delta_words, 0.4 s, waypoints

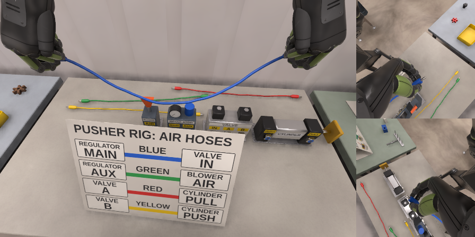R 240 205 332, 6 86 51, 42 45 -79, 10, tips 16 35 124, 25 60 125, 6 60 125, -10 43 56, -22 42 51. L -256 206 326, -8 85 51, 37 -45 81, 10, tips 15 -35 124, 24 -60 125, 7 -60 125, -10 -43 56, -22 -42 51. Base. Camera 599, 0 79 61, 100 0 0

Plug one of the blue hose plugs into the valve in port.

R left 32 down 38 away 6 tipnear 1 ccw 8 tipleft 2 close 10t503528488i497486495m500487494r500500500l500500500 L left 24 down 22 away 17 tipaway 0 close 10t502473488i499510496m498515492r500500500l500500500 B500499500
